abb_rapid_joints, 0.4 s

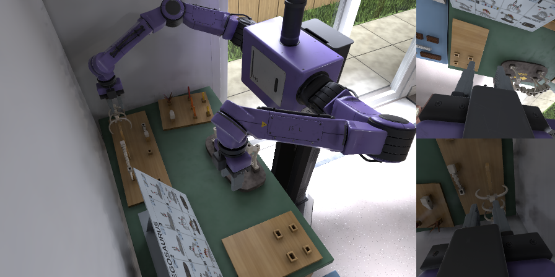R joints 116 32 37 62 -27 -84 -47, 625 -338 969, -1 0 -100, 99 -12 -1, 28. L joints 147 61 50 104 -23 -118 75, 459 319 1151, 0 0 -100, 0 -100 0, 40. Torso joints 771. Base. Camera 707 721 1822, -29 -61 -74, -89 46 -4
T_ROB_R: MoveAbsJ [115.7,32.4,37.2,62.5,-26.5,-83.7,-46.6], vmax, fine, tool0;
T_ROB_R: g_MoveTo 28.0;
T_ROB_L: MoveAbsJ [147.5,60.9,49.5,104.1,-23.4,-118.2,75.0], vmax, fine, tool0;
T_ROB_L: g_MoveTo 40.5;
Set_torso [770.7];
Set_base [0.0,0.0,0.0];

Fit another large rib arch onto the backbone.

T_ROB_R: MoveAbsJ [109.3,32.7,39.6,55.5,-28.1,-83.0,-50.9], vmax, fine, tool0;
T_ROB_L: MoveAbsJ [147.3,61.0,49.5,104.2,-23.6,-118.0,75.0], vmax, fine, tool0;
Set_torso [772.1];
